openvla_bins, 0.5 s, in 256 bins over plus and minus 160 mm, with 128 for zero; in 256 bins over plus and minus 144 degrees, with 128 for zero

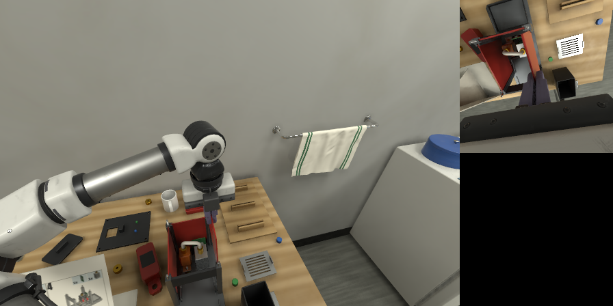R -47 162 512, 1 82 57, 97 -14 19, 2. Base. Camera 679, 0 -82 -57

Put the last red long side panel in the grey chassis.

128 160 150 128 128 128 1 128 128 128
